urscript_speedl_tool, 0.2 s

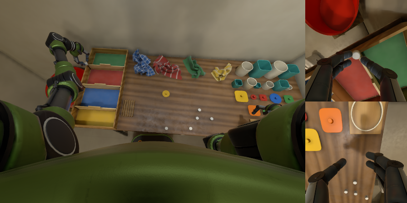R 609 709 169, 0 100 0, 2 0 -100, 45, tips 0 -32 146, 12 30 147, -12 30 147. L -503 740 604, -5 100 -1, 63 4 78, 19, tips 0 19 145, 12 -17 147, -12 -18 147. Base. Head 0 69. Camera 836, 0 93 36, 100 0 0

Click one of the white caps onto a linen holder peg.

speedl(in_tool([0.000, 0.000, 0.000, 0.00, 0.00, 0.00]), a=5) # right
rq_move(164) # right
set_thumb([0.000, 0.000, 0.000]) # right
set_index([0.000, 0.000, 0.000]) # right
set_middle([0.000, 0.000, 0.000]) # right
speedl(in_tool([0.000, 0.000, 0.000, 0.00, 0.00, 0.00]), a=5) # left
rq_move(236) # left
set_thumb([0.000, -0.022, 0.000]) # left
set_index([0.000, 0.022, 0.000]) # left
set_middle([0.000, 0.022, 0.000]) # left
set_base([0.000, 0.000, 0.00])
set_head([0.00, 0.00])
